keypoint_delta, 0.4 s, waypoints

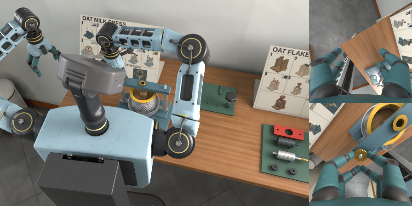R -170 838 756, 0 100 0, 57 0 -82, 22, tips 18 -19 130, 19 19 131, -19 5 126, -19 -5 126. L -456 813 815, 0 100 0, 71 0 70, 84, tips 18 50 131, 19 -50 131, -19 -50 131, -19 50 131. Base. Camera 1083, -1 80 60, 100 2 0

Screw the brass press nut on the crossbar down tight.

R499500517538499491466500511t500519492i500472487m500487492r500513492 L501500501496500495502499501t500500500i500500501m500500500r500500500 B500500500
